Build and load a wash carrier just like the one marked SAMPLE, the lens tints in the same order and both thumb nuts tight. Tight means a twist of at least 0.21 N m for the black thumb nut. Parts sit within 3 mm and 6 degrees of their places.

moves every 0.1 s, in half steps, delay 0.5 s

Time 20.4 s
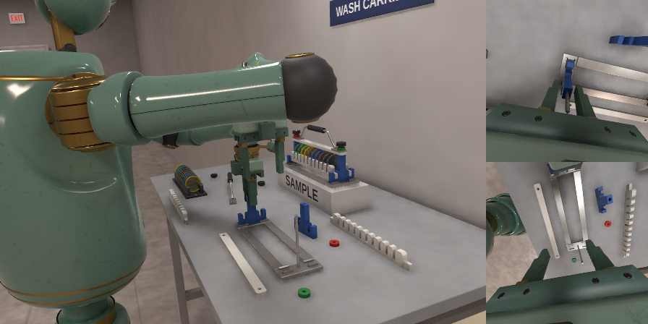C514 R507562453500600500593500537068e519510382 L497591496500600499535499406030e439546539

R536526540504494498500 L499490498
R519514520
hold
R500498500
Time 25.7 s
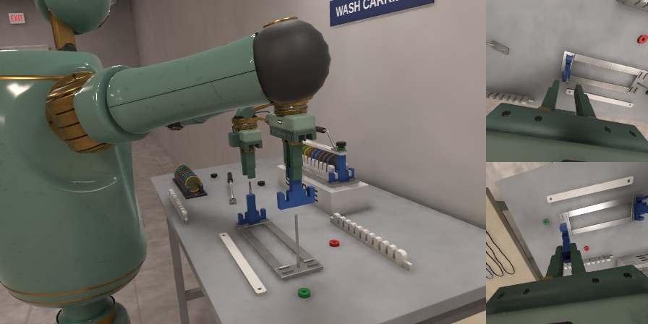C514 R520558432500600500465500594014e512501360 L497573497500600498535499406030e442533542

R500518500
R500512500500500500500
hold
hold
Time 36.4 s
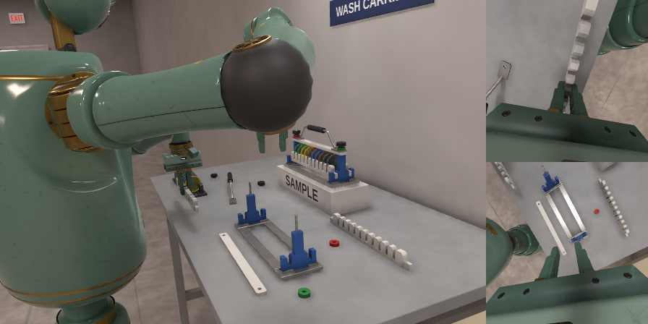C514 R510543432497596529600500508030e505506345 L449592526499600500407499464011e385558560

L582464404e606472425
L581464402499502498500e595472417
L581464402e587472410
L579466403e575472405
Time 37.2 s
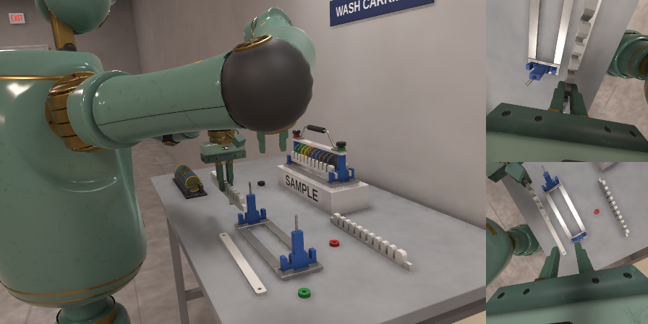C514 R510543432497596529600500508030e505506345 L483578486499600500406499465011e437544541

L519490475
hold
hold
L500498500
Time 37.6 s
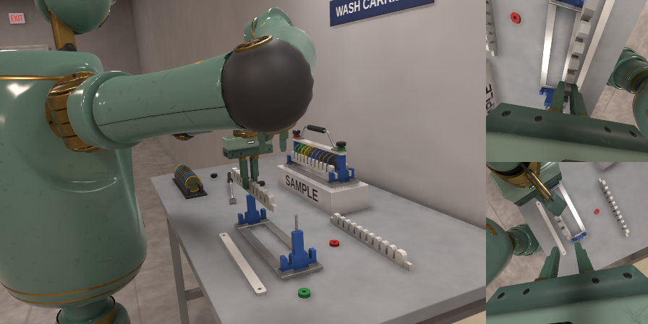C514 R510543432497596529600500508030e505506345 L500571467500600501406500465011e452537520

hold
L500502500
L502518499
L502538499499498503500
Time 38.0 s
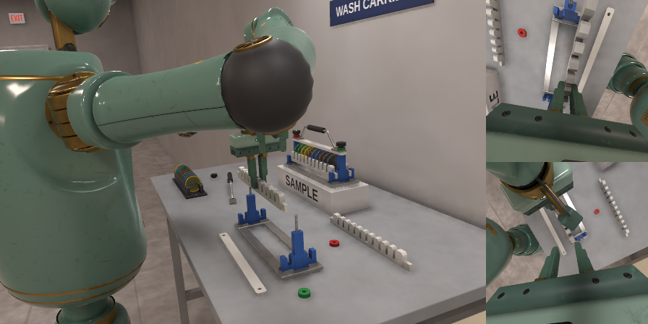C514 R510543432497596529600500508030e505506345 L503570463501600500406501465011e455534513

L501558497496498502500
L500570496493500499500
L499572498492500497500e473566491
L499566498494500496500
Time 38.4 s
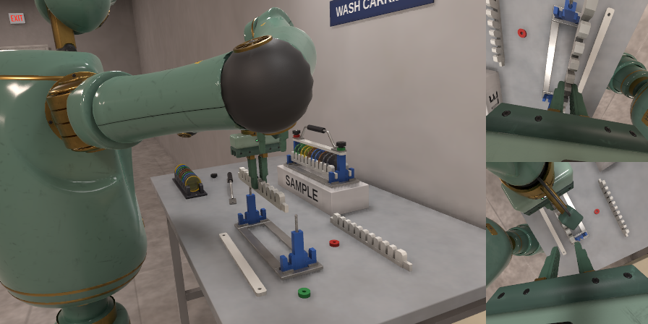C514 R510543432497596529600500508030e505506345 L503571463501600500406500465011e455534513

L499552498
L499536498499500498500
L497520504
L495512507
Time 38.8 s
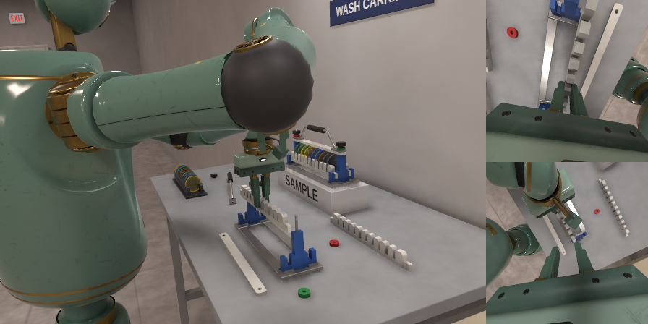C514 R510543432497596529600500508030e505506345 L504584462500600496407498464011e452543512

L496510506503500501500
L499512503508500503500
L500514500508500503500
L499514498
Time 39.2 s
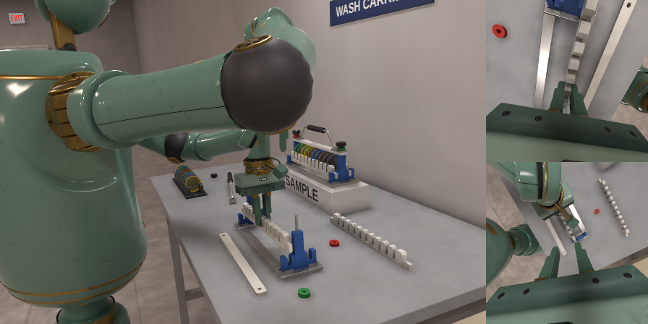C514 R510543432497596529600500508030e505506345 L504594462501600494407499465011e448552510

L501514497
L501512497502500499500
L499506498
hold
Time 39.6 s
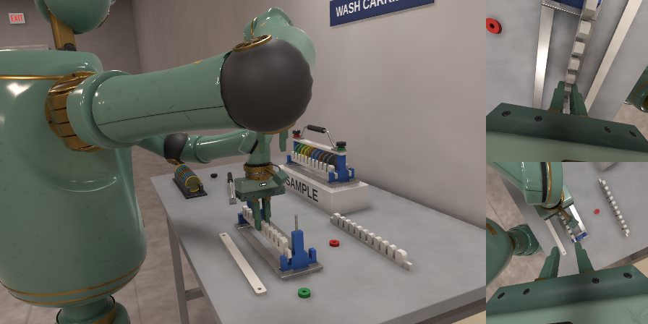C514 R510543432497596529600500508030e505506345 L504597463500600498407499464011e448553509

hold
R515514508497498499510 L500502500501500502515
R534532519493494499500 L500498500501500502513
R557552530491490500500 L500478500
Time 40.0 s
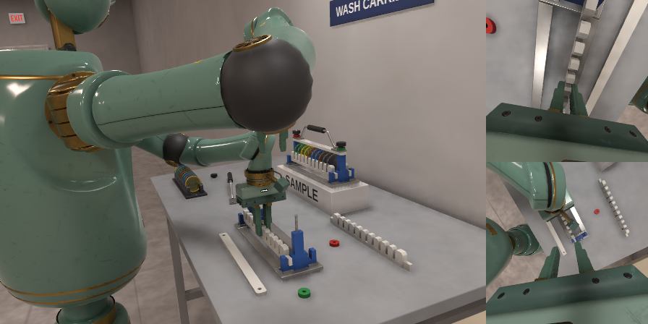C514 R510543432497596529600500508030e505506345 L504600463499600499406499465011e448553507

R574566537490488498500 L498456501
R583576541487488497500 L492450511497498499500
R587580544487488495500 L483454524497496499500
R587580546486486494500 L464452549494492496500
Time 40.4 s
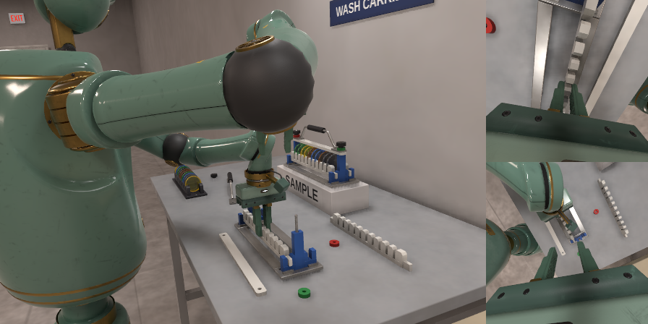C514 R512545433497596528600500509040e506506346 L504601463499600500407499464025e448553507

R589580545486486494500 L447448569489486496500
R590580547486486494500 L435444586487484495500e453490617
R589578545488486493500 L430442593487484495500e441486616
R586576542488488493500 L428442594487482495500e431480612
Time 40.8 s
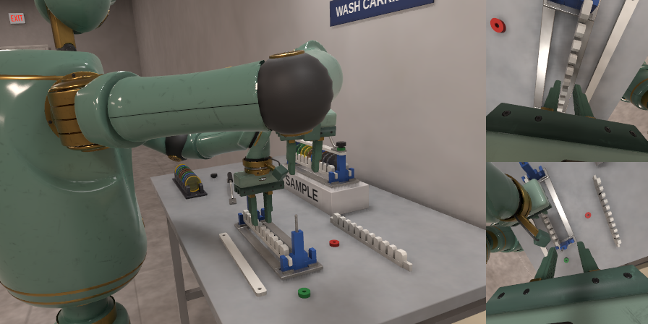C514 R528560441495598519598502518040e513509358 L503592464500600498407499463024e449550510

R580568541489488492500 L430442593487482497500e424474604
R562554532492490493500 L430440593488482495500e414470596
R545536523495494494500 L430440593488482495500e405470587
R525518510 L431442590488482495500e400470577
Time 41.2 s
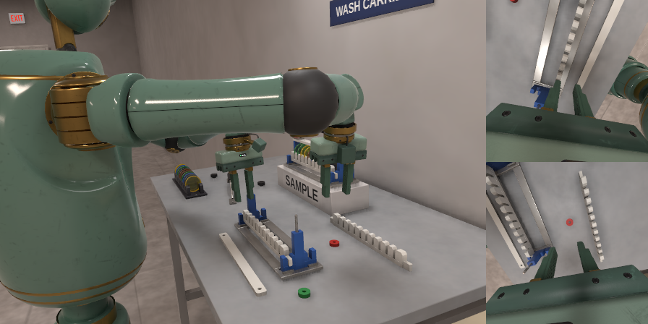C514 R545575450496599510596502527040e519514378 L493582476504600492410500456024e443548530

L437448585490484494500e400472563
L452458566493488495500e418476545
L465470546495492498500e440482528
L480484523
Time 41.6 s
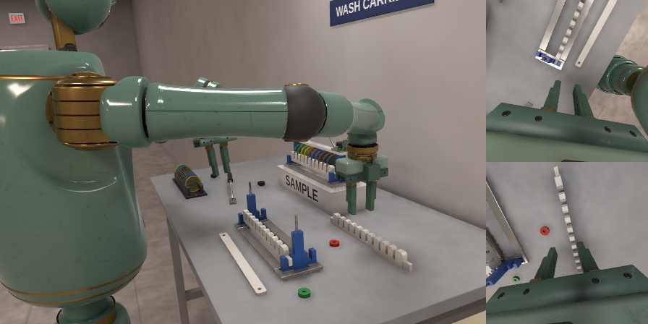C514 R562591459498600501593502536040e519520400 L477568499512598483418501443024e426544552

hold
L500500500500500500500
hold
hold
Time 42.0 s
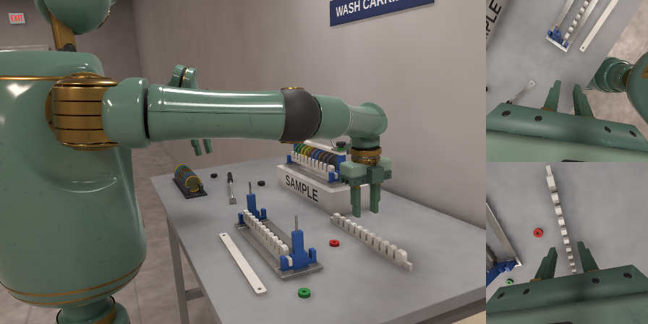C514 R564592459500600500593500536040e518522405 L465558514519596478424501435024e406538566

hold
hold
R498520501498500501500
R496540500
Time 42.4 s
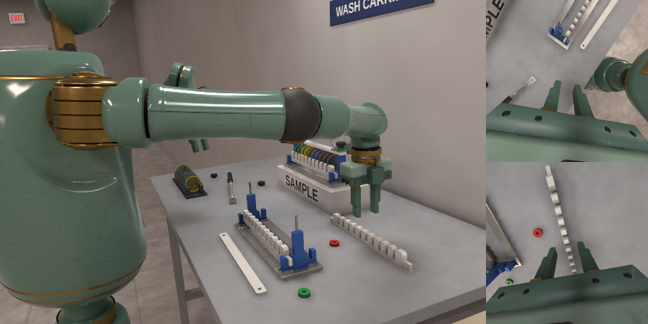C514 R564593459500600500593500536040e518522405 L464557516520595478425500434024e402537568

R496552500498498501500
R499552498
R500546500
R500536500
R500522500499500498500
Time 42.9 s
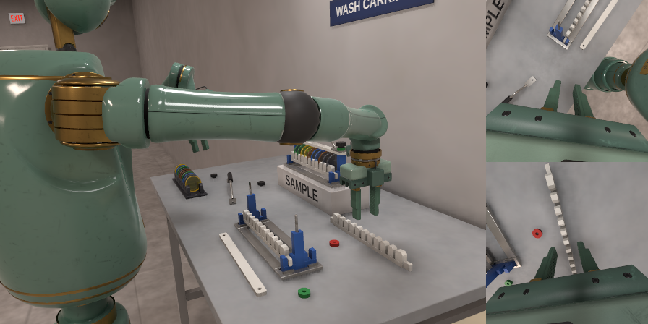C514 R564595459499600499593501536040e518523406 L464557516520595478425500434024e402537568

hold
hold
R499498498500500500468
hold
